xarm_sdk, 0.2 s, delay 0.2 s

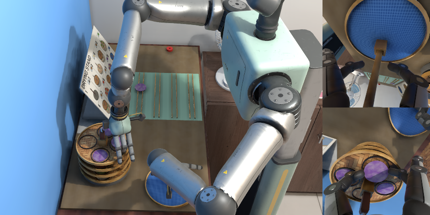R 526 -3 164, 6 1 -100, -24 97 0, 50, tips 0 -35 132, 23 89 140, 0 33 134, -23 82 143. L 338 102 77, -28 -45 -85, 95 -27 -16, 50, tips 0 34 131, 23 -99 132, 0 -33 132, -23 -102 129. Camera 559 983 1332, -13 -69 -71, -99 16 2
right.set_servo_cartesian([526.3, -3.2, 164.5, -180.0, 3.7, -166.2])
right.set_gripper_position(340)
right.move_thumb(0.0, -35.0, 132.5)
right.move_index(23.0, 88.7, 140.2)
right.move_middle(0.0, 33.2, 133.9)
right.move_ring(-23.0, 81.7, 142.7)
left.set_servo_cartesian([337.9, 101.9, 77.4, -169.1, 29.8, 79.5])
left.set_gripper_position(335)
left.move_thumb(0.0, 34.3, 130.5)
left.move_index(23.0, -99.3, 132.1)
left.move_middle(0.0, -33.2, 132.4)
left.move_ring(-23.0, -102.3, 129.2)

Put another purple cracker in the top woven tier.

right.set_servo_cartesian([526.1, -3.7, 164.9, -180.0, 3.7, -166.2])
right.set_gripper_position(350)
right.move_thumb(0.0, -36.0, 133.4)
right.move_index(23.0, 90.2, 139.9)
right.move_middle(0.0, 33.1, 134.4)
right.move_ring(-23.0, 81.7, 142.6)
left.set_servo_cartesian([337.8, 101.8, 77.5, -169.1, 29.8, 79.5])
left.set_gripper_position(336)
left.move_thumb(0.0, 34.4, 130.4)
left.move_index(23.0, -102.8, 128.8)
left.move_middle(0.0, -33.3, 132.3)
left.move_ring(-23.0, -103.0, 128.4)
